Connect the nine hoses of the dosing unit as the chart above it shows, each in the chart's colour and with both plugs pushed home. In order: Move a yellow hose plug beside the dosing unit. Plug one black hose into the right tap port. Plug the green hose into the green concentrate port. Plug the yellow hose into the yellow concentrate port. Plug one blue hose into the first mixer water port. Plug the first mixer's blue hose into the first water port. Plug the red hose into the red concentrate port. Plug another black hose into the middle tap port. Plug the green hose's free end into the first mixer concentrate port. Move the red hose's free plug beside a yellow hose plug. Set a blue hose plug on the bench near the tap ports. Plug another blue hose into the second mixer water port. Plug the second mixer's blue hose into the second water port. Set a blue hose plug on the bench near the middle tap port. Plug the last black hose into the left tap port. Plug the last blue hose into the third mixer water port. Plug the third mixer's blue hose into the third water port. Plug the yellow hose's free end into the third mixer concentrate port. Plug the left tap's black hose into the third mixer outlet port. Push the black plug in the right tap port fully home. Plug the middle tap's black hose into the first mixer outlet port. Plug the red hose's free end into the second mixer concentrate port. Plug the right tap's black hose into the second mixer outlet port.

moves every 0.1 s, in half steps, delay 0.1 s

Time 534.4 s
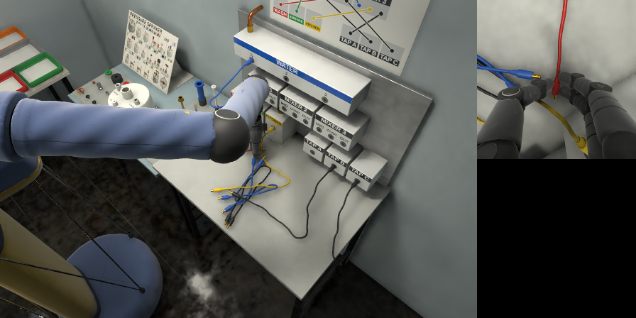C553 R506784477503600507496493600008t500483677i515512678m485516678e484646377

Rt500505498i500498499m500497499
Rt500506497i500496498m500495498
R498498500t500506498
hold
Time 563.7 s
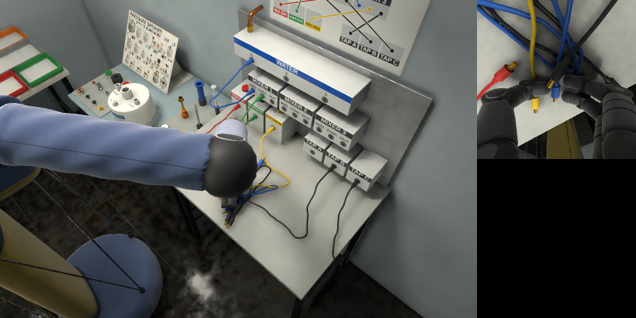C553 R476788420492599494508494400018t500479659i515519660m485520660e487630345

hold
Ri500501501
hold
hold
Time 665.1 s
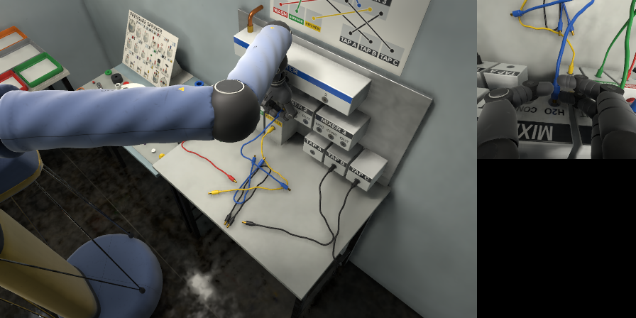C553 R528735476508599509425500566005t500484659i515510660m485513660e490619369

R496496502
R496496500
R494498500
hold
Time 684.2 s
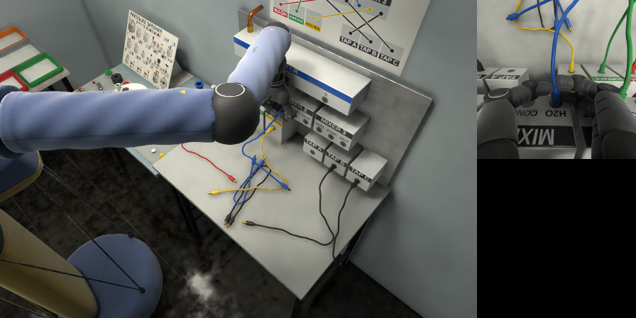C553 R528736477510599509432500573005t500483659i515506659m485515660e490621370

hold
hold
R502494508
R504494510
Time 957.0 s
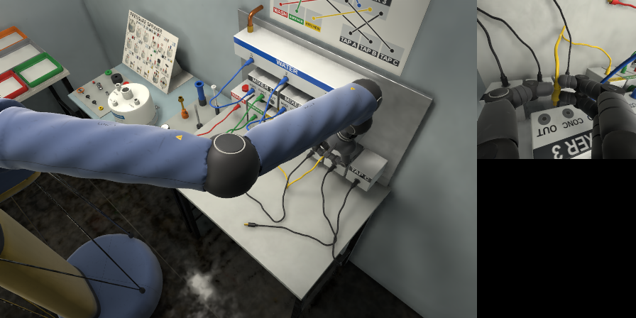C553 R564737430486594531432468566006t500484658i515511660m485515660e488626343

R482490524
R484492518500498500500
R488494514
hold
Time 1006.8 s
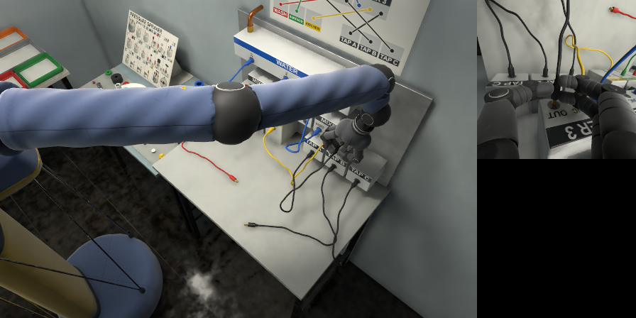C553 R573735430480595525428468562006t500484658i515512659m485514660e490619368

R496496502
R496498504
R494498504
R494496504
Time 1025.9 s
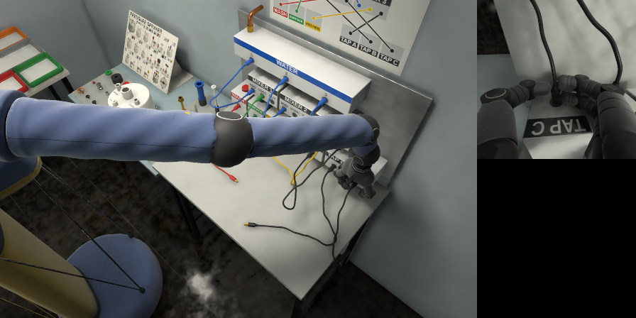C553 R591771416507598516434492575012t500479659i515510660m485518660e486641371

Rt500506498i500498498m500496499
Rt500507497i500497497m500495498
Ri500497498
Rt500507497i500496498m500494498
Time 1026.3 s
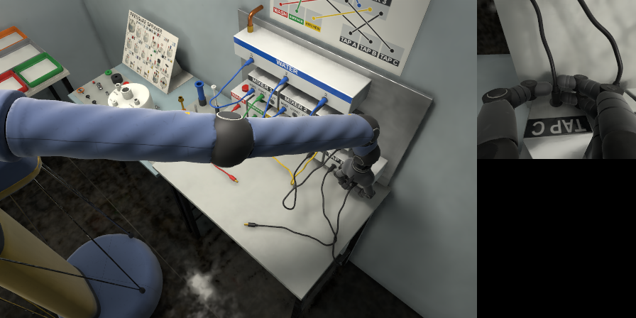C553 R591771416507598516434492575009t500482658i515509659m485517660e486641371

Rt500508497i500495498m500493498
Rt500508496i500494497m500493497
Rt500508496m500492497
hold
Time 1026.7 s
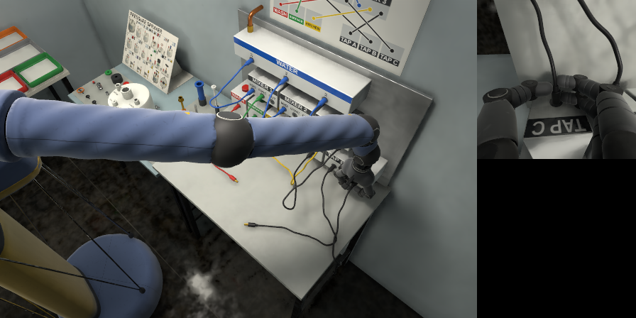C553 R591771416507598517434492575007t500483658i515509659m485516660e486641371

hold
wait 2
R490496498
hold
hold
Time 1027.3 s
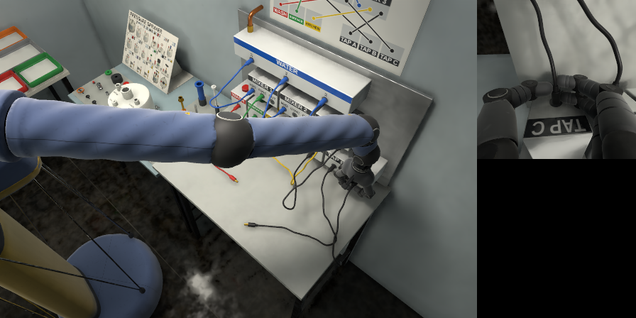C553 R591771416507598517434492575007t500482658i515509659m485516660e486641370

hold
R494496502
R498496506
R500494510t500509496i500494497
R500494512t500510495i500493496m500491496
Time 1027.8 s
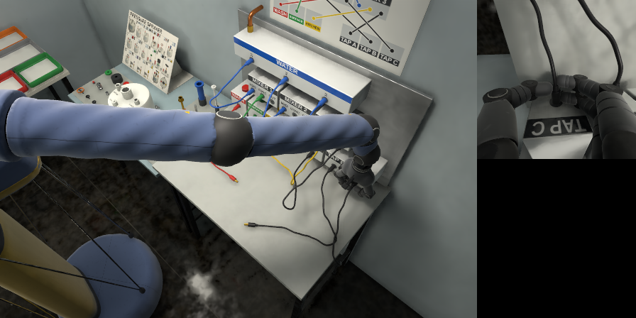C553 R591771416507598516434492575007t500483658i515509659m485516660e485642373

Rt500511494i500492496m500490495
Rt500511494i500491496m500489495
hold
Rt500511494
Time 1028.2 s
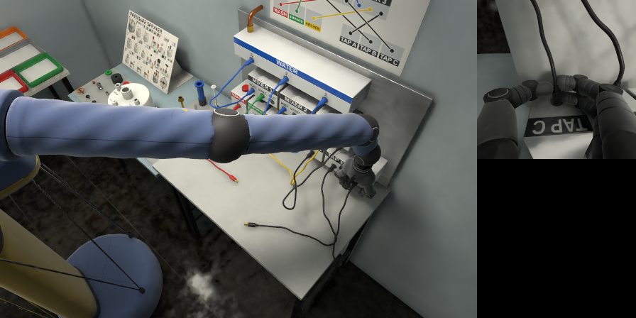C553 R591771416508598517434493575007t500483658i515509659m485517660e485643375

hold
R496494508
hold
R496494508
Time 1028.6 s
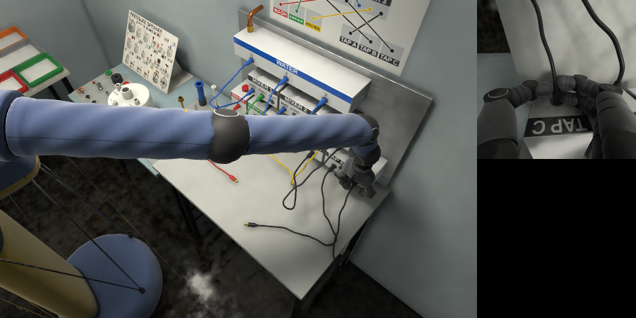C553 R591771416508598517434493574007t500483658i515508659m485517660e485643375

R494494508
hold
hold
R492496502
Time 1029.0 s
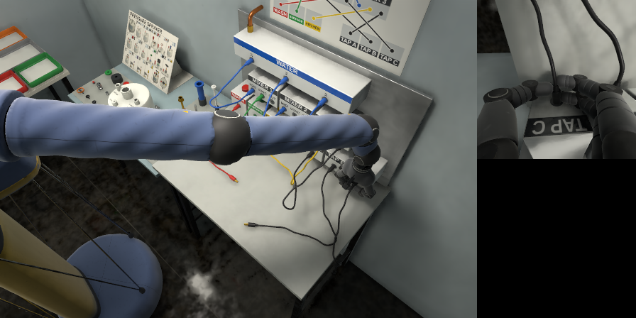C553 R591771416508598517434493574007t500483658i515508659m485517660e485643374

R492494502
hold
R490494502
hold
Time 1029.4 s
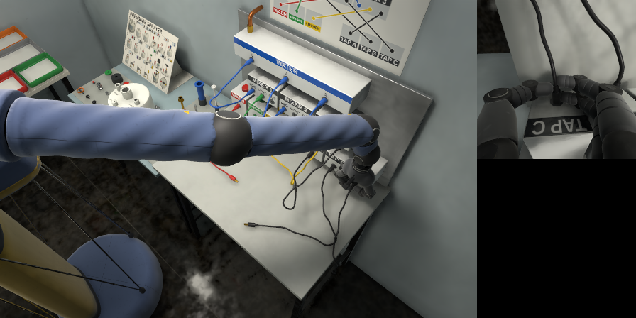C553 R591771416508598517434493575007t500483658i515508659m485517660e485642373

hold
R492492500500500500500
hold
hold
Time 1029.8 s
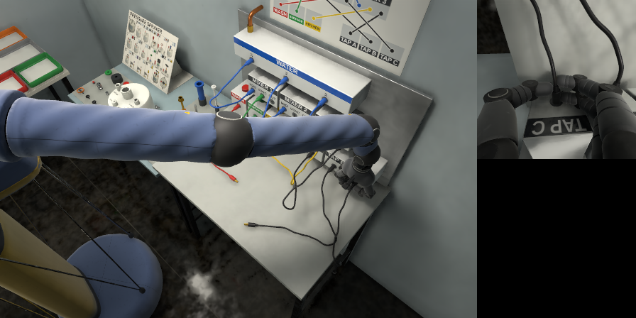C553 R591771416508598517434492575006t500483658i515508659m485516660e486642371

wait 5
Rt500512494m500489495
Rt500510495i500494496m500491496
Rt500503498i500502499m500497498
Rt500496500i500511500m500503499
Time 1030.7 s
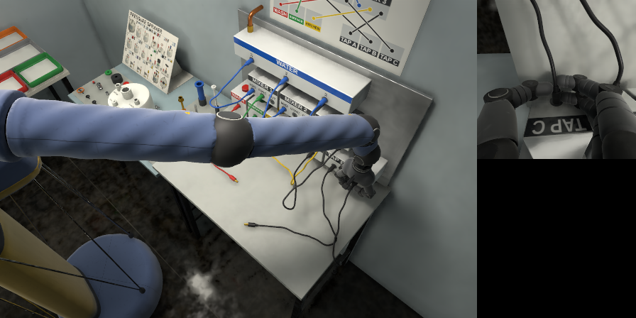C553 R591771416508598517434492575007t500483658i515508659m485516660e486641371

Rt500494500i500511500m500505500
Rt500493501i500511501m500505500
Rt500496501i500506501
Rt500499500m500504500
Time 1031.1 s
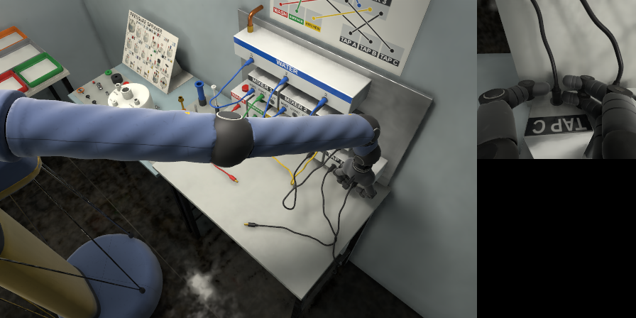C553 R591771416508598517434492575021t500477659i515520660m485520660e486641371

hold
Rm500503501
Rm500503501
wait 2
R488490496m500502501
R486484494
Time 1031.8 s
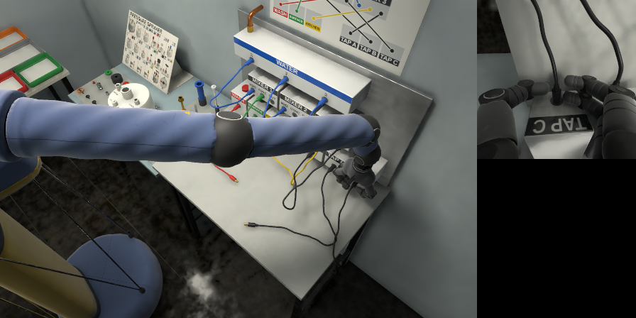C553 R591771416508598517434492575023t500477658i515522660m485522660e486641371

R484478486498502502500
R482474484m500499500
R480470482m500498500
R480470482
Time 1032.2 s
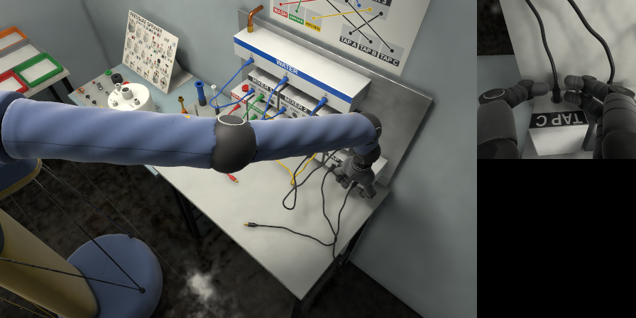C553 R589766413507598516434493575023t500477658i515522660m485523660e487637364

R482476484
R486482490
hold
R494494500
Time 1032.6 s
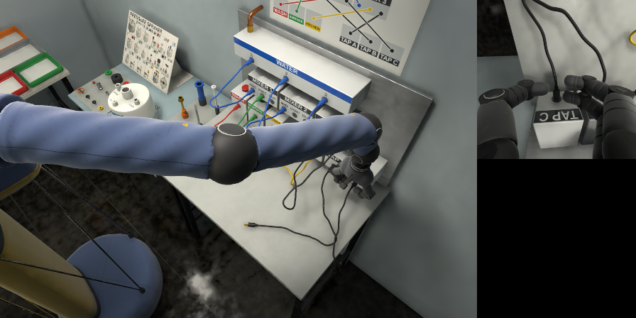C553 R587763411507598516434493575022t500477658i515522660m485522660e488633355

hold
hold
hold
hold
R496494500
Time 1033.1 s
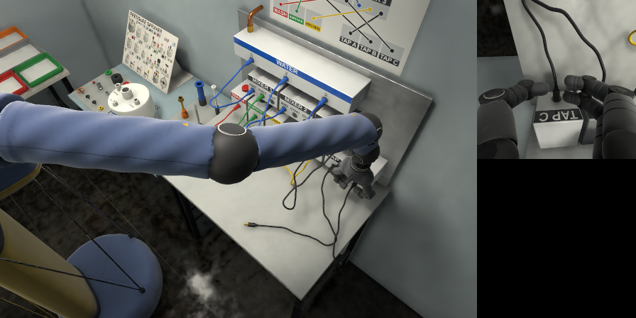C553 R587763411507598516434492575022t500477658i515522660m485522660e488633355

hold
hold
R496496500
hold
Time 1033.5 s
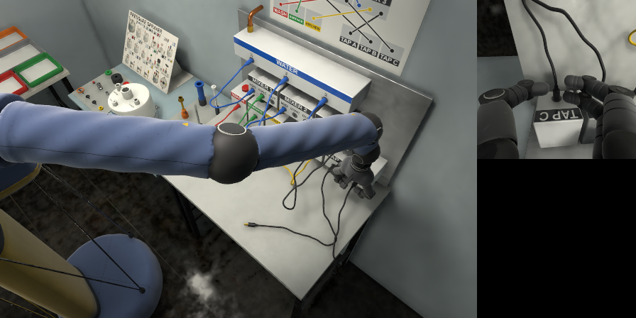C553 R587763411507598516434492575022t500477658i515522660m485522660e488633355

Rt500499500i500501500m500501500
R490494492500496498500
R486490484500494498500
R479486470500490500500
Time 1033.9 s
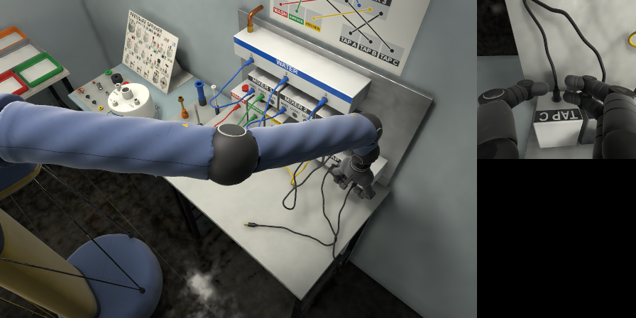C553 R586762410507598516433493574024t500476658i515522660m485523660e488633354

R475486464498486502500
R469484453498482502500
R465482449498478500500
R463480441498476500500
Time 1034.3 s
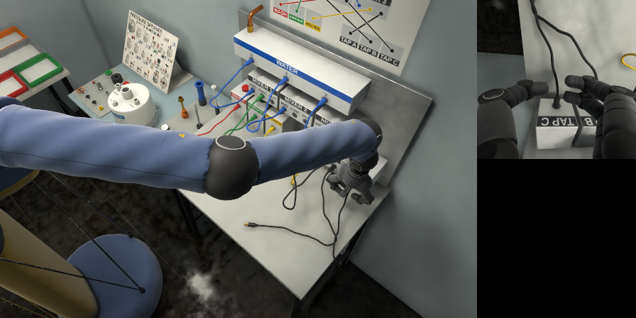C553 R581760402505599516425493566024t500476658i515523660m485523661e487629344

R461480443496476502500
R459482445496476502500
R455486449498472500500
R453488451498470500500
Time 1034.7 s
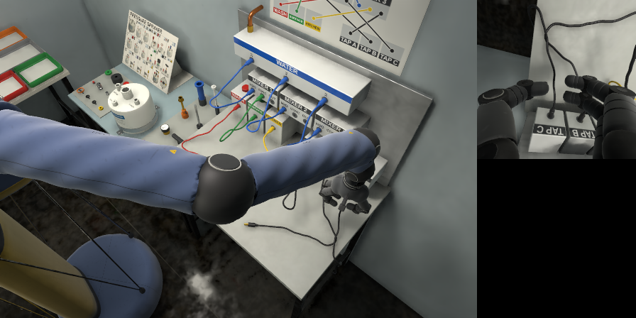C553 R574757390503599514414495552024t500476658i515523660m485523661e485624329

R451490453498470500500
R451490461498470500500e491484466
R451490463498468500500
R451492467498468500500
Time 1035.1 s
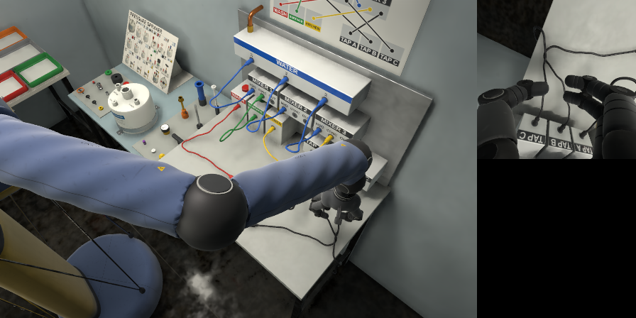C553 R564755380501599513405497531024t500476658i515523660m485523661e482619316

R449496467498468500500
R449496469498470500500
R449496471498470500500
R449496473498468500500
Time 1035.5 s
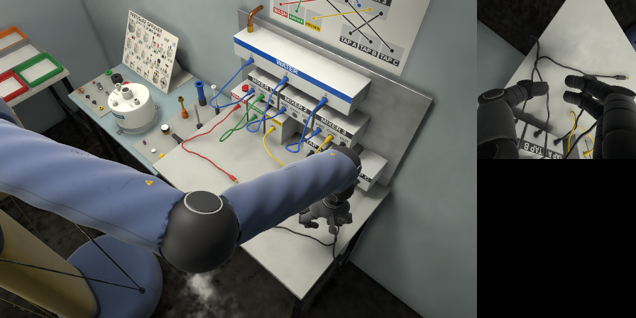C553 R554755373499599511400498508024t500476658i515523660m485523661e478616306

R449496475498468500500
R449494475500470500500
R449494473500470498500
R455496475500472498500e490492476
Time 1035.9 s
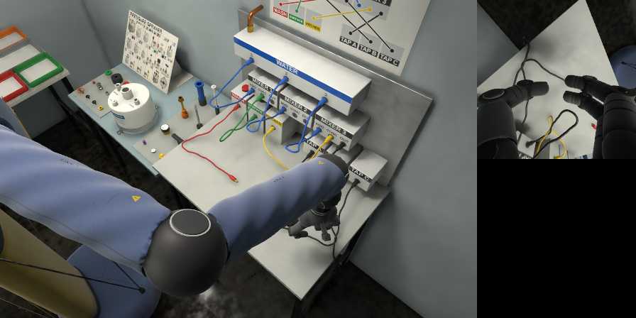C553 R544755367497599510401499485024t500476658i515523660m485523661e474614298

R462498481500478500500
R472496489500484500500
R480496488500488500500
R490496494
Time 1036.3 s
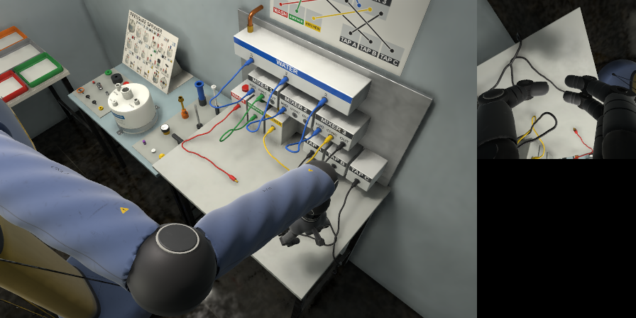C553 R537755363497600509405500470024t500476658i515523660m485523661e471612292

R494496498
hold
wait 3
R498496502
R500496502
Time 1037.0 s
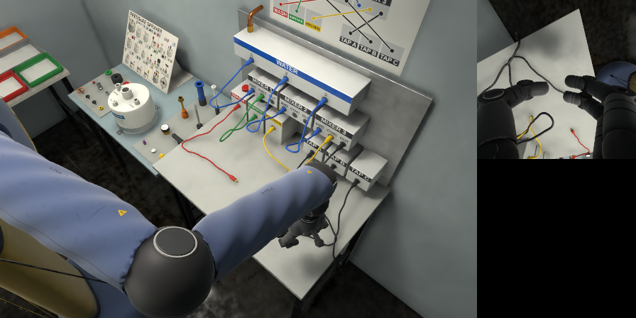C553 R536755363496599509405500469024t500476658i515523660m485523661e470612290

hold
hold
hold
R492500500500496500500
R484502502500490500500
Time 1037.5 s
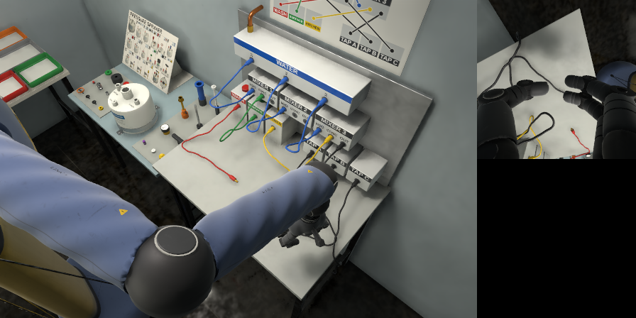C553 R537755363496599509405500468024t500476658i515523660m485523661e471612291

R478506504500484500500
R472510505500480500500
R464514505500474500500
R458516505500470500500
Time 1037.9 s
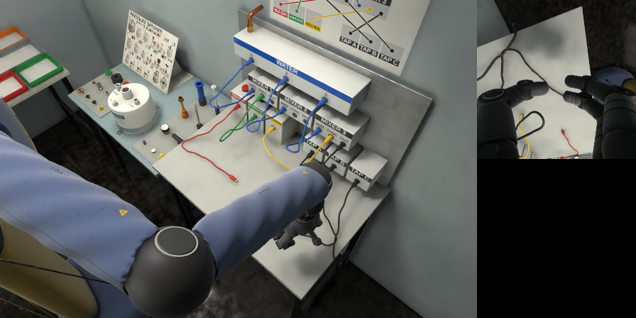C553 R532757364495599509410499457024t500476658i515523660m485523661e470613291

R456518505500468500500
R456518505500468500500
R456516505500468500500
R456516509502468500500
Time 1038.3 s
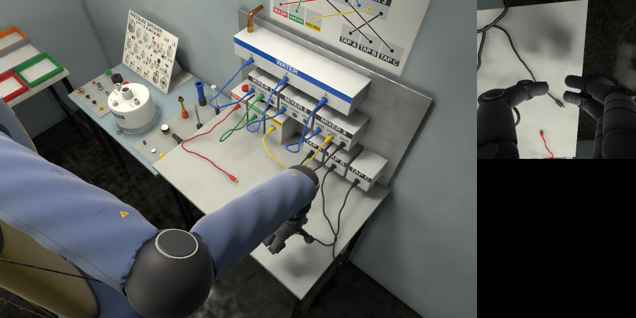C553 R523762365493600507423499437024t500476658i515523660m485523661e470614290

R458516511502468500500
R458518513500468502500e510502518
R460518515500468502500
R460518523500468500500
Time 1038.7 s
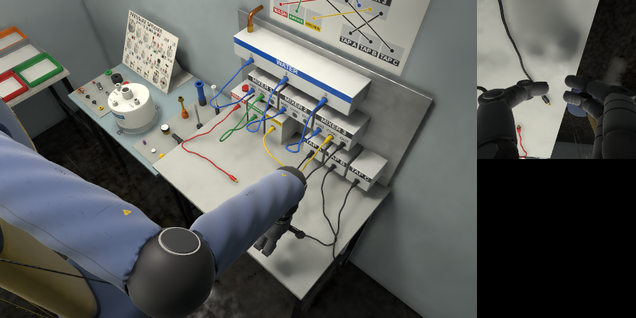C553 R515766367491599506440499420024t500476658i515523660m485523661e471614291

R463520529500468500500
R467522537500468500500
R469522547502468502500
R471524551500470502500
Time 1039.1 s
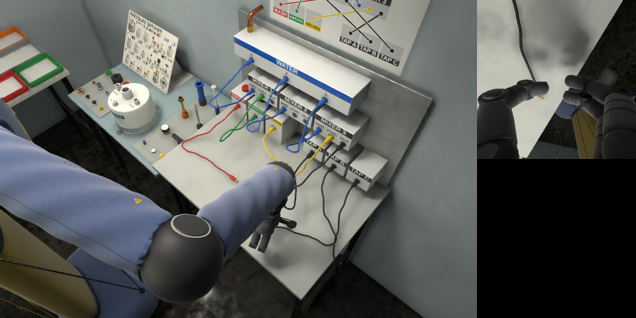C553 R508771374490599504461499408024t500476658i515523660m485523661e474616296

R473526553500470500500e523526552
R473524551500470500500
R477522542500476500500
R483518538502484500500
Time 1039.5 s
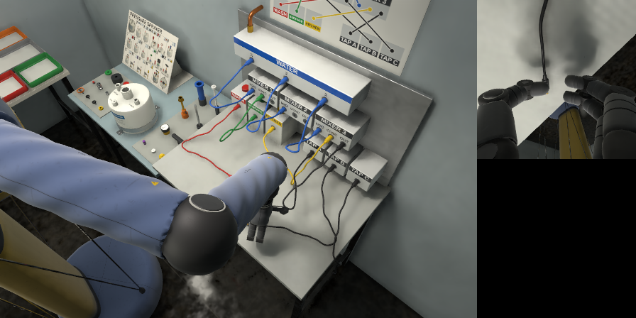C553 R503777384488599501482499402024t500476658i515523660m485523661e478620307

R487518526502492500500
R490516516500496500500
R494508508
hold
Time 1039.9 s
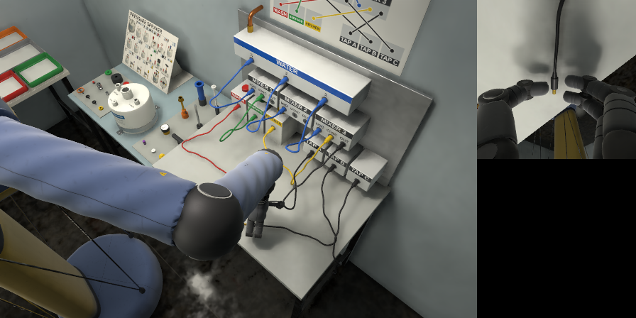C553 R501782389488599500488499401024t500476658i515523660m485523661e481622313

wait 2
R496500500
R496506500502502500500
R496510502
R498512500
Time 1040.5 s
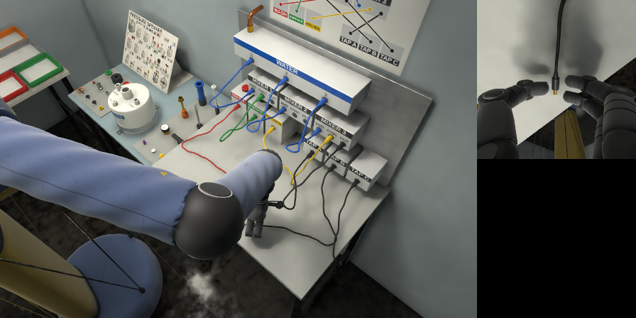C553 R500783390488599501488500401024t500476658i515523660m485523661e481623314

R496512502500502500500
R496508500
R498502500
R498498500
